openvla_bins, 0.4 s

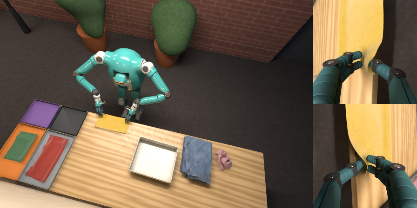R -577 105 1799, 15 95 28, -13 30 -94, 5, tips 0 -12 146, 12 11 147, -12 10 147. L -304 166 1782, -51 79 34, 13 -31 94, 7, tips 0 11 146, 12 -13 146, -12 -12 146. Base. Camera 2483, 5 -48 -87

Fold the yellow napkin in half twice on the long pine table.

129 127 132 128 128 128 0 128 133 128 128 124 128 128 123 128 129 127 131 128 128 128 0 128 123 128 128 132 128 128 132 128 128 128 128
